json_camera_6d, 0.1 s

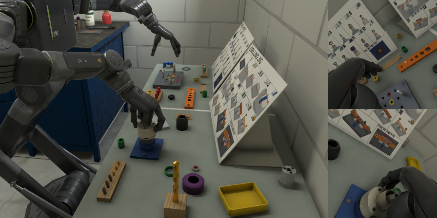R -54 52 862, 1 88 47, 97 11 -23, 52, tips 16 12 125, 24 79 125, 7 79 125, -10 43 56, -22 42 50. L 5 -258 1287, 1 89 46, -99 -5 12, 96, tips 15 12 123, 21 -106 124, 4 -106 125, -13 -107 122, -28 -104 102. Base. Camera 1334, -1 -89 -46
{"right": {"position": [-0.054, 0.052, 0.862], "rotation": [0.256, -0.453, 0.854, 0.967, 0.115, -0.229], "gripper": 0.052, "thumb": [0.016, 0.012, 0.125], "index": [0.024, 0.079, 0.125], "middle": [0.007, 0.079, 0.125], "ring": [-0.010, 0.043, 0.056], "little": [-0.022, 0.042, 0.050]}, "left": {"position": [0.005, -0.258, 1.287], "rotation": [-0.128, 0.456, -0.880, -0.992, -0.052, 0.117], "gripper": 0.096, "thumb": [0.015, 0.012, 0.123], "index": [0.021, -0.106, 0.124], "middle": [0.004, -0.106, 0.125], "ring": [-0.013, -0.107, 0.122], "little": [-0.028, -0.104, 0.102]}, "base": [0.000, 0.000, 0.000]}

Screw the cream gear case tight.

{"right": {"position": [-0.055, 0.053, 0.863], "rotation": [0.699, -0.334, 0.633, 0.715, 0.317, -0.623], "gripper": 0.037, "thumb": [0.016, 0.025, 0.122], "index": [0.023, 0.070, 0.124], "middle": [0.006, 0.070, 0.123], "ring": [-0.010, 0.044, 0.056], "little": [-0.021, 0.041, 0.051]}, "left": {"position": [0.005, -0.258, 1.287], "rotation": [-0.128, 0.456, -0.881, -0.992, -0.051, 0.118], "gripper": 0.096, "thumb": [0.015, 0.012, 0.123], "index": [0.021, -0.106, 0.124], "middle": [0.004, -0.106, 0.125], "ring": [-0.013, -0.107, 0.122], "little": [-0.028, -0.104, 0.102]}, "base": [0.000, 0.000, 0.000]}
